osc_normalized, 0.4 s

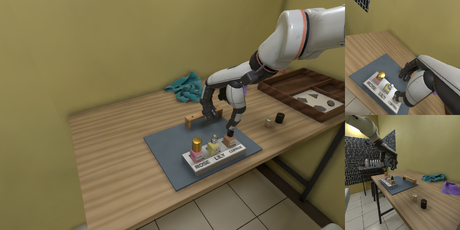R 492 26 153, 0 -1 -100, 98 22 0, 46, tips 21 33 176, 34 100 178, 9 100 178, -14 57 94, -31 56 84. Camera 112 348 513, 75 -33 -58, -42 -91 -3

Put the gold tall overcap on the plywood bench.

[-0.035, 0.358, -0.006, -0.004, -0.006, 0.051, 0.33, 0.000, 0.000, 0.000, 0.000, 0.000, 0.000, 0.000, 0.000, 0.000, 0.000, 0.000, 0.000, 0.000, 0.000, 0.000]
